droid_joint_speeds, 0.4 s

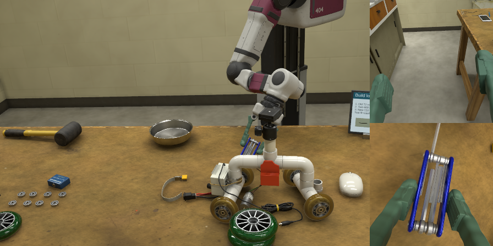R joints -10 33 107 -5 -99 53, 283 -527 56, -2 -60 -80, -77 -50 39, 36. L joints 1 62 50 -33 76 -92, 436 475 228, 70 -68 -21, -64 -74 21, 100. Torso joints 796. Camera 1127 -1279 669, -77 48 -42, 56 82 -9

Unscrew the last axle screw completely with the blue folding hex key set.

[-0.94, 0.82, 0.30, 0.91, 1.70, 1.18, 1.00, 0.01, 0.00, -0.02, -0.01, 0.01, 0.00, 0.00, 0.000]
